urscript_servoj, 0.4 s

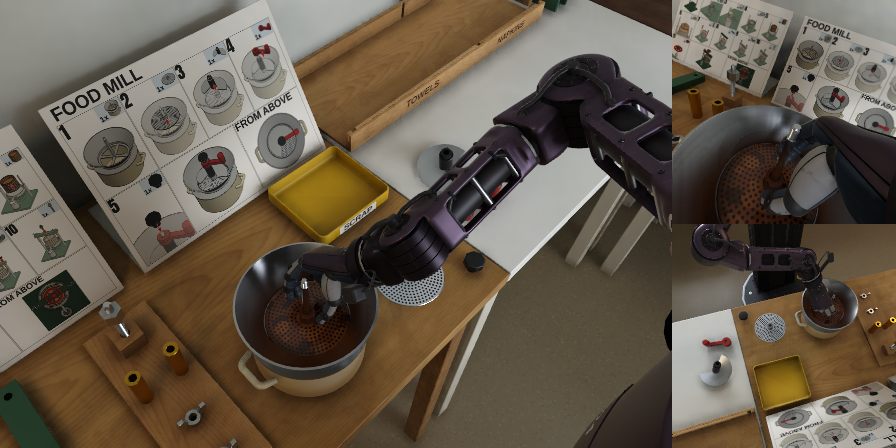R joints 73 44 -106 120 20 -57 116, 465 -44 124, 4 41 -91, 99 -10 0, 41, tips 13 12 104, 20 66 105, 5 66 105, -8 34 56, -18 33 50. Torso joints 777. Base. Camera 189 223 804, 39 -47 -79, -77 -64 0
servoj([1.2760, 0.7645, -1.8511, 2.0963, 0.3474, -0.9937, 2.0198])
rq_move(124)
set_thumb([0.013, 0.012, 0.104])
set_index([0.020, 0.066, 0.105])
set_middle([0.005, 0.066, 0.105])
set_ring([-0.008, 0.034, 0.056])
set_little([-0.018, 0.033, 0.050])
set_torso([0.777])
set_base([0.000, 0.000, 0.0000])

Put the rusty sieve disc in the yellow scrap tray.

servoj([1.2570, 0.7517, -1.8759, 2.0649, 0.3051, -0.9714, 2.0469])
rq_move(125)
set_base([0.000, 0.000, -0.0002])
